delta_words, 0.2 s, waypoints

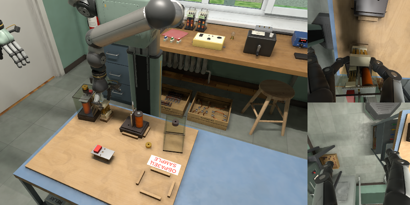R -668 486 900, 0 100 0, 92 0 -38, 126, tips 0 -75 145, 23 74 147, 0 74 147, -23 74 147. L -233 648 778, 0 100 0, -38 0 -93, 45, tips 0 35 145, 23 -102 130, 0 -28 147, -23 -102 130. Base. Camera 755, 0 64 77, 100 0 0

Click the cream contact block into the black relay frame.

R right 0 tipaway 0 L right 0 tipaway 0 close 16t500476493i500513510m500536485r500513510 B500500500
